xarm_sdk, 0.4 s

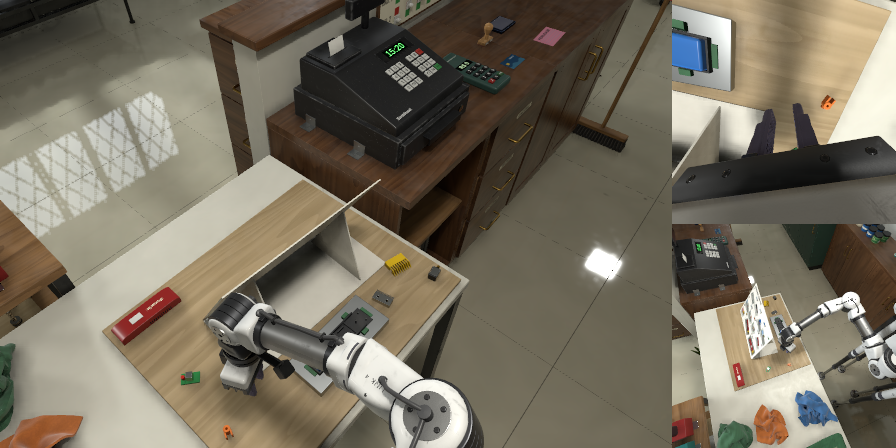R 608 -322 101, -3 2 -100, -42 90 3, 24. Base. Camera 233 -137 1004, 44 -49 -75, -75 -66 0
arm.set_servo_cartesian([607.6, -322.3, 101.3, 178.2, -1.1, -154.8])
arm.set_gripper_position(187)
base.move(0.0, 0.0, 0.0)

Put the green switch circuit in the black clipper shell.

arm.set_servo_cartesian([672.7, -269.6, 83.6, 179.2, -1.1, -186.9])
base.move(0.0, 0.1, 0.0)
